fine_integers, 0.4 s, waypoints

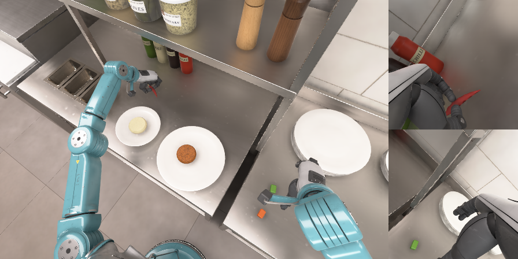R 544 -159 258, 0 0 -100, 100 0 0, 96, tips 15 -12 123, 21 106 124, 4 106 125. L 712 485 47, 3 8 -100, -93 36 0, 2, tips 18 -33 107, 19 -57 108, 7 -43 66. Camera 325 -33 805, 36 28 -89, 54 -84 -5
54397,-15928,25826,22207,22217,-5,9600,1501,-1192,12311,2123,10562,12426,403,10615,12531,71229,48536,4705,-17311,25319,799,162,1810,-3348,10655,1868,-5688,10797,672,-4332,6630

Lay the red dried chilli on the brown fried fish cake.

54430,-15910,25800,22207,22221,-7,9600,1501,-1189,12311,2123,10560,12426,403,10614,12531,71273,48574,5848,-17324,25317,818,0,1849,-3742,10477,1940,-5251,10582,673,-4433,6266
